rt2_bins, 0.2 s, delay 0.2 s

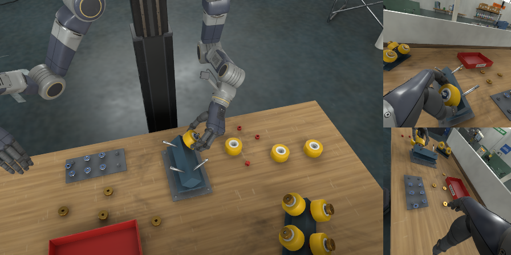R 389 -491 153, 0 0 -100, 71 70 0, 96, tips 15 -12 123, 21 106 124, 4 106 125, -13 107 122, -28 104 102. L 426 35 108, 0 -70 -71, -100 0 0, 52, tips 15 -12 124, 24 -78 125, 7 -80 125, -10 -43 56, -22 -42 51. Base. Camera 1010 -122 870, -63 16 -76, 25 97 0

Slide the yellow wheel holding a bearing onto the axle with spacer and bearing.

0 128 128 128 128 128 128 0 128 128 128 128 128 128 128 128 128 128 128 128 128 128 128 128 128 128 128 128 128 79 128 133 128 128 122 128 128 123 128 128 129 130 128 129 129 128 128 128
